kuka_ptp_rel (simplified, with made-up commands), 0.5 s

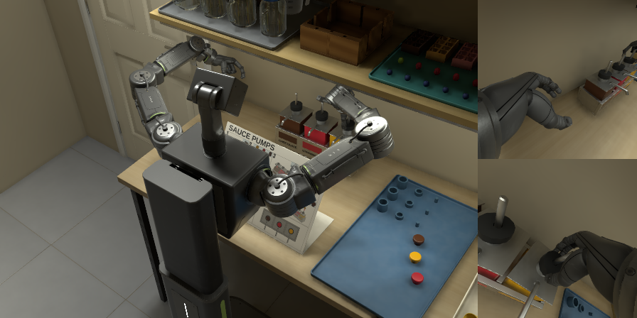R joints 110 30 -113 90 71 -62 72, 624 -116 196, 0 0 -100, 100 -8 0, 39, tips 11 13 104, 20 65 105, 5 65 105, -8 35 48, -18 34 43. L joints 100 65 -100 67 141 -63 -12, 580 359 243, -16 -62 -76, -97 26 0, 49, tips 13 -8 104, 20 -70 106, 5 -70 106, -8 -34 55, -18 -33 50. Torso joints 735. Base. Camera -766 -805 1391, 56 50 -66, 62 -78 -6

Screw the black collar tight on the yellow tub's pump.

R: PTP_REL {A1 -0.02, A2 0.03, A3 0.09, A4 0.10, A5 -0.08, A6 -0.10, A7 0.06}
R: GRIP(43.8)
R: SET_thumb({thumb_x -2.8, thumb_y -18.6, thumb_z 2.6})
R: SET_index({index_x 0.9, index_y 9.8, index_z 0.7})
R: SET_middle({middle_x -0.3, middle_y 9.8, middle_z 1.5})
R: SET_ring({ring_x 0.3, ring_y 0.1, ring_z -0.1})
R: SET_little({little_x -0.6, little_y -0.1, little_z 0.3})
L: PTP_REL {A1 0.01, A2 0.08, A3 0.01, A4 0.08, A5 0.00, A6 0.00, A7 -0.01}
L: GRIP(48.8)
